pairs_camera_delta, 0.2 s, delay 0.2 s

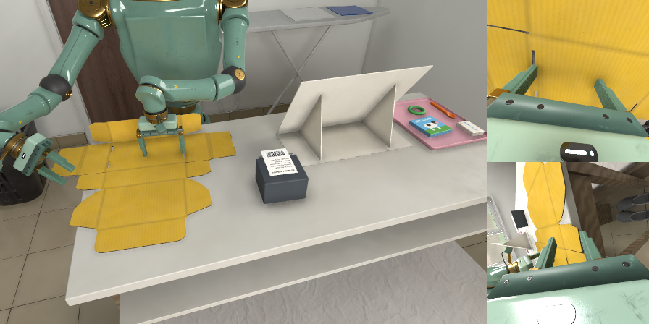R -501 34 889, 78 57 25, -62 68 38, 46. L -259 -37 1027, 1 79 62, -99 8 -9, 110. Base. Camera 1400, -1 -79 -62

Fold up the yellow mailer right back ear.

R: position x=+13 y=+21 z=+14 rotation rx=+0.0 ry=+0.1 rz=+0.2 | L: position x=+1 y=+5 z=+5 rotation rx=+0.2 ry=-0.1 rz=+0.0 grip=+1 | base forward=+0 left=+0 turn_left=+0.0
